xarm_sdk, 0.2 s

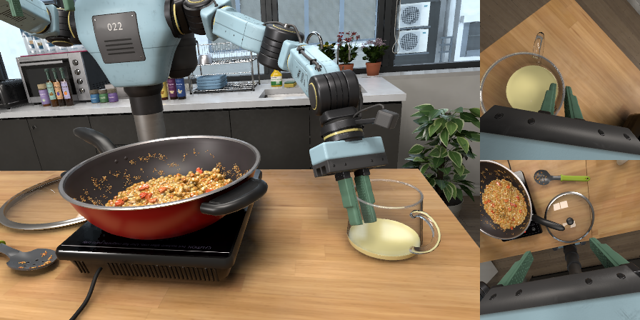R 421 26 433, 0 0 -100, 0 -100 0, 110. L 578 626 66, 46 19 -86, 52 -85 8, 16. Camera 1081 549 349, -92 -20 -34, -19 98 -8
right.set_servo_cartesian([420.7, 26.4, 433.3, -180.0, 0.0, 0.0])
right.set_gripper_position(850)
left.set_servo_cartesian([577.9, 625.6, 65.8, 174.4, -29.7, 33.9])
left.set_gripper_position(127)

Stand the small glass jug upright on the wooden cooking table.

right.set_servo_cartesian([420.8, 26.6, 433.3, -180.0, 0.0, 0.0])
left.set_servo_cartesian([578.4, 625.6, 65.4, 174.2, -30.0, 34.0])
left.set_gripper_position(231)
